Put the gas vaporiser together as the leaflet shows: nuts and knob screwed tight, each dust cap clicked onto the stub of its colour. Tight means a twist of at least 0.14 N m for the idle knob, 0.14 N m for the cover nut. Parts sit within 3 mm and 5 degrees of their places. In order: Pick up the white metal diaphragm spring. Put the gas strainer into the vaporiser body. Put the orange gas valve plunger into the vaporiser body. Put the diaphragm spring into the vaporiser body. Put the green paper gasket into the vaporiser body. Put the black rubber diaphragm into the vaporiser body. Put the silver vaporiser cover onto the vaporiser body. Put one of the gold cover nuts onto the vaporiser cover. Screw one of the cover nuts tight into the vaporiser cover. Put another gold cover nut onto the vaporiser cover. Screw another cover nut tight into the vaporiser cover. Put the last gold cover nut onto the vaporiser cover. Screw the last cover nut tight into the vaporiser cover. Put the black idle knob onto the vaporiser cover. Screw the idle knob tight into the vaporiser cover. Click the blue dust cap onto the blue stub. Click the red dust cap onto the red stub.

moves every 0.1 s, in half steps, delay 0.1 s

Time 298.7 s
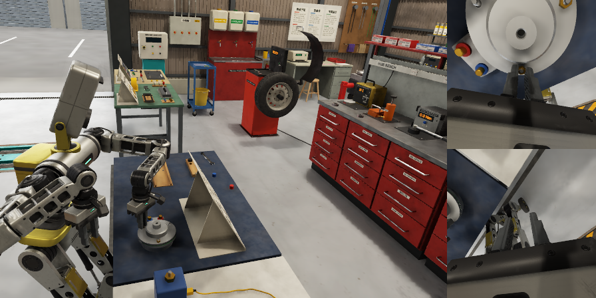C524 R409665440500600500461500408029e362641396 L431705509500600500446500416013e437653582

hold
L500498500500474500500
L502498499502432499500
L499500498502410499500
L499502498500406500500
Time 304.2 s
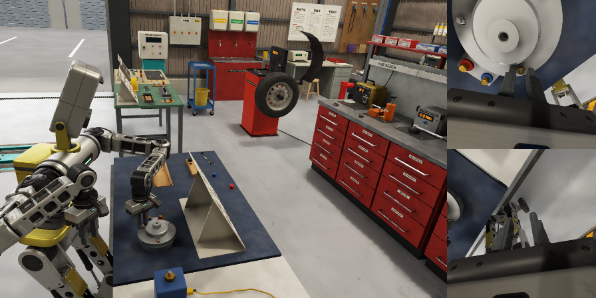C524 R410665440500600500461500408029e362641396 L431706509500600501431501428018e437653581

L500500500500432500500
L500500500500412500500
L500500500500406500500
L500500500500406500500
L500500500500408500500
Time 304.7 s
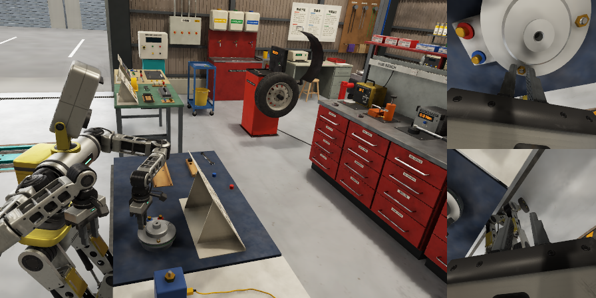C524 R410665440500600500461500408029e362641396 L431706509500600501491501400018e437654581

L500500500500438500500
L500500500500474500500
hold
L500500500500500500491
hold
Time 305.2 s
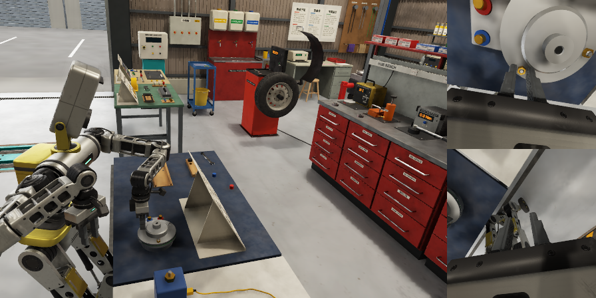C524 R410665440500600500461500408029e362641396 L431706509500600501528501404018e437655581

hold
hold
L500500500500504500500
L500500500500532500500
L500500500500568500500e502486504
L500500500500588500500
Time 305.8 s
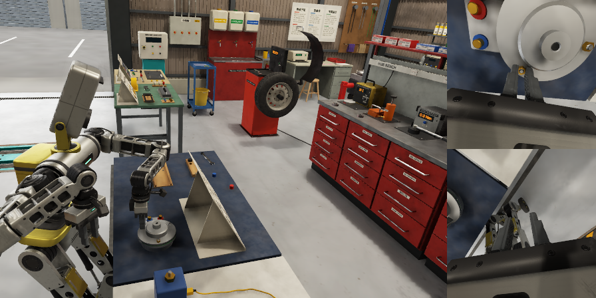C524 R410665440500600500461500408029e362641396 L431706509500600501512501401012e437655581

L500500500500594500500
L500500500500594500500
L502502499500592500506
L502502499500562500500
hold
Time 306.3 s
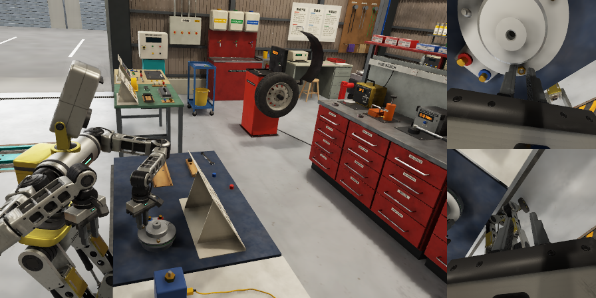C524 R410665440500600500461500408029e362641396 L431706509500600501434501425018e437653581

L500500500500474500500
L500500500500432500500
L500498500500410500500e500502500
L500498500500406500500
L500498500500406500500
